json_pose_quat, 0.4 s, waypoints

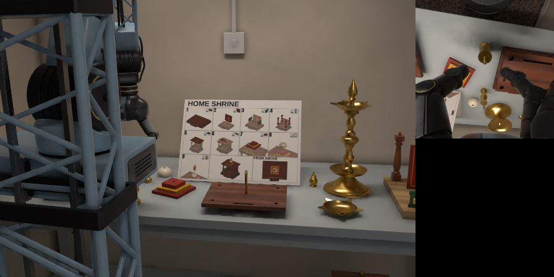R 457 79 162, 1 0 -100, -17 99 0, 58, tips 0 -41 176, 30 124 157, 0 39 178, -30 124 157. Camera -702 -481 521, 93 26 -25, 26 -96 -2
{"arm": {"position": [0.457, 0.079, 0.162], "rotation": [0.003, -0.084, 0.996, 0.000], "gripper": 0.058, "thumb": [0.000, -0.041, 0.176], "index": [0.030, 0.124, 0.157], "middle": [0.000, 0.039, 0.178], "ring": [-0.030, 0.124, 0.157]}}

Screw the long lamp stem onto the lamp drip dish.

{"arm": {"position": [0.448, 0.075, 0.130], "rotation": [0.001, -0.123, 0.992, 0.002], "thumb": [0.000, -0.042, 0.176], "ring": [-0.030, 0.125, 0.157]}}
